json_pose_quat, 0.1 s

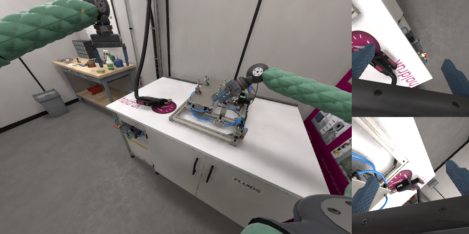R 639 -389 269, 24 64 -73, -48 73 49, 110. L 816 121 447, 0 0 -100, 0 100 0, 110. Camera 146 -25 601, 76 -19 -62, -24 -97 0
{"right": {"position": [0.639, -0.389, 0.269], "rotation": [0.197, -0.196, 0.909, 0.310], "gripper": 0.110}, "left": {"position": [0.816, 0.121, 0.447], "rotation": [0.001, 0.000, -1.000, -0.001], "gripper": 0.110}}

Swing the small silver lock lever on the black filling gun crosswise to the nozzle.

{"right": {"position": [0.645, -0.355, 0.272], "rotation": [0.208, -0.233, 0.895, 0.319]}, "left": {"position": [0.816, 0.121, 0.446], "rotation": [0.000, 0.000, -1.000, -0.001]}}
